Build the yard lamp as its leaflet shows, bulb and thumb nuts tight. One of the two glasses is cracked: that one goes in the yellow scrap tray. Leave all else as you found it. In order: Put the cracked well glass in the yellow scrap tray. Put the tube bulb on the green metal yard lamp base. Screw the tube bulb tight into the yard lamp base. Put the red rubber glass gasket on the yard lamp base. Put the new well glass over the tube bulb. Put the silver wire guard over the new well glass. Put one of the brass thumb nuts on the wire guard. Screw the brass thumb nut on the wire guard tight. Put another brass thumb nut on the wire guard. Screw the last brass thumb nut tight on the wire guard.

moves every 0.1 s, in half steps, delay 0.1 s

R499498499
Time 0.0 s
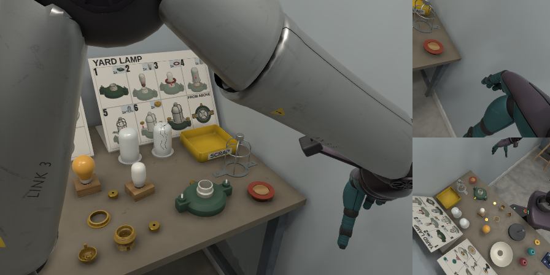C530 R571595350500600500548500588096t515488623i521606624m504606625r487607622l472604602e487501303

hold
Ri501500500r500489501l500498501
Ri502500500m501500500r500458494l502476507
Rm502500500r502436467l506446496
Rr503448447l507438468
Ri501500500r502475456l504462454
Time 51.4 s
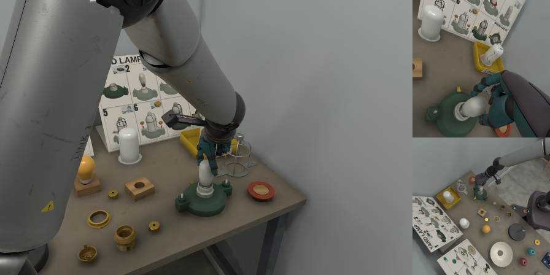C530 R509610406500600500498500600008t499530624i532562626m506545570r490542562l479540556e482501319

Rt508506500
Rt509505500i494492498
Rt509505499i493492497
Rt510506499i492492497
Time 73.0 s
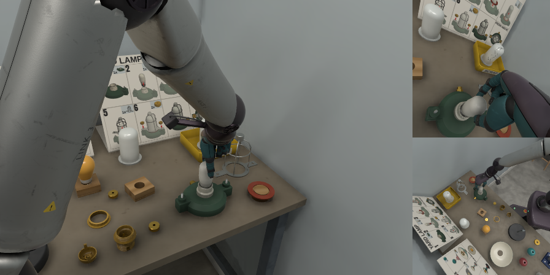C530 R509611406500600501497499600017t509523625i518566625m507545569r490541563l478541556e483502319

Rt505499500i497502500
Rt504496500i498505500
Rt504495500i499506500
R499500499t498497500i503504500
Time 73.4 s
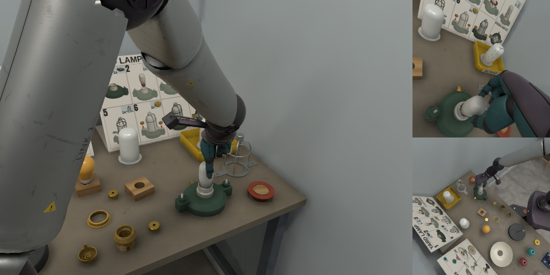C530 R509611406500600501497499600023t513519625i515571625m507545569r490541563l478541556e483502319

Rt490500500i510500500
Rt484505500i515495500
Rt485508500i515492500
Rt492509500i508492500
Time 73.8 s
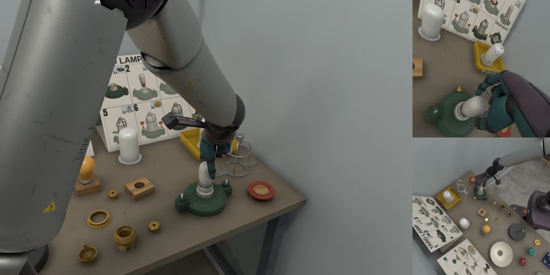C530 R509611406500600500498500600019t498521625i530568625m507545569r490541563l478541556e483502319

Rt501511500i499490499
Rt508514499i493487497
Rt509513499i492487496
Rt510506500i493490497
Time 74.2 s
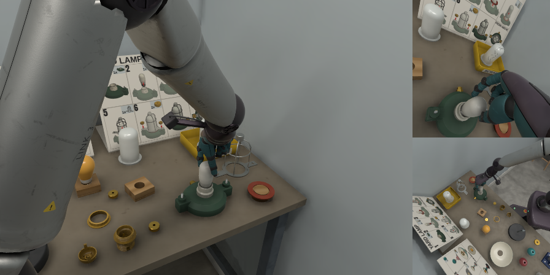C530 R509611406500600500498500600007t498531624i531562625m507545569r490541563l478541556e483502319

Rt511505500
Rt512505499i493491496
Rt512506499i493491496
Rt513506498i492491496
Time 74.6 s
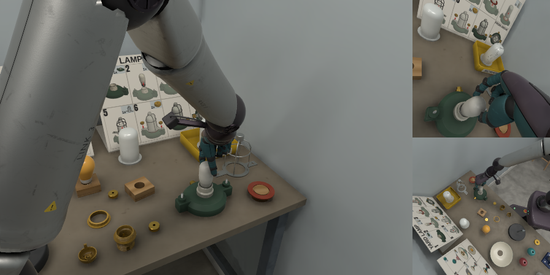C530 R510611406500600501498499600009t501530624i526564625m507545569r490541563l478541556e483502319

Rt514506499i493491497
Rt515506499i494491497
Rt515507498i496491497
Ri497491497
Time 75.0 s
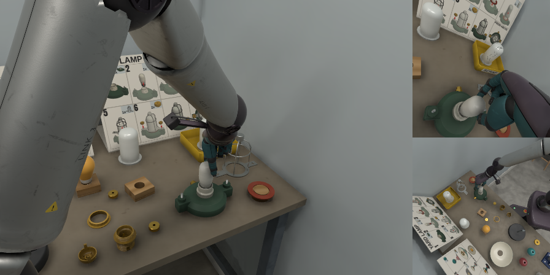C530 R510611406500600501498499600011t504528623i518564625m507545569r490541563l478541556e483502319

Rt510492501i497506500
Rt508490501i498509501
Rt506492501i501509501
Rt498497501i507504501
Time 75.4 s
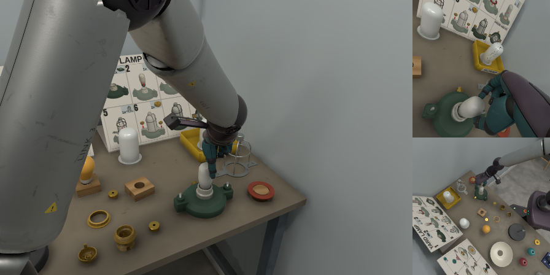C530 R509611406500600500497500600025t511517624i515571625m507545569r490541563l478541556e483502319

Rt488504500i513498500
Rt485509500i516493500
Rt489510500i511492500
Rt497511500i503491499
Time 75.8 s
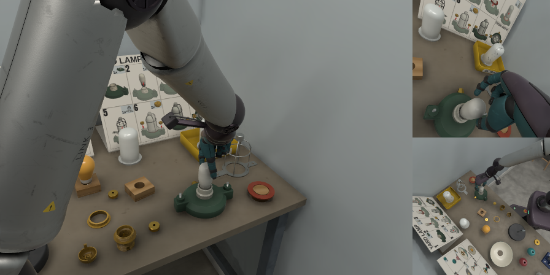C530 R509611406500600500497500600017t496523625i532566625m507545569r490541563l478541556e483502319

Rt506513500i496488498
Rt510514499i493487496
Rt511508500i495492498
Rt510506500i494493498
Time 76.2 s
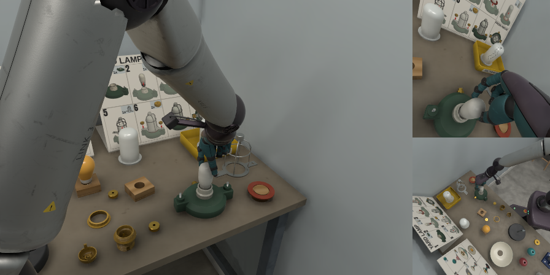C530 R509611406500600501498499600005t500532625i529559624m507545569r490541563l478541556e483502319

Rt510505500
Rt511505499i494494497
Rt512505498i494495497
Rt513505498i493495497
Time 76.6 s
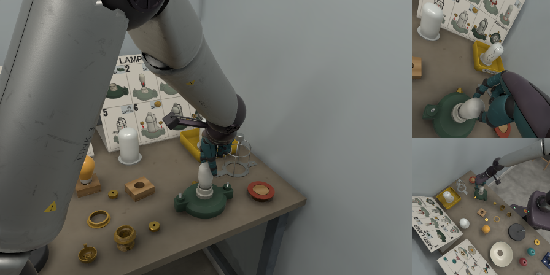C530 R510611406500600501498499600006t502531624i524560624m507545569r490541563l478541556e483502319

Rt514505499i494495498
Rt514505498i495495498
Rt514506499
Rt509492501i497509501
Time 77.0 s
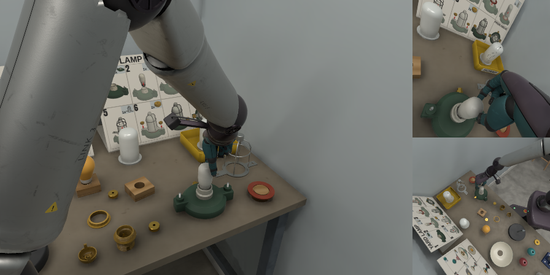C530 R510611406500600501498499600008t506529623i517559623m507545569r490541563l478541556e483502319

Rt507490501i498513502
Rt506490501i499513502
Rt502496501i504506501
Rt495502501i511500500
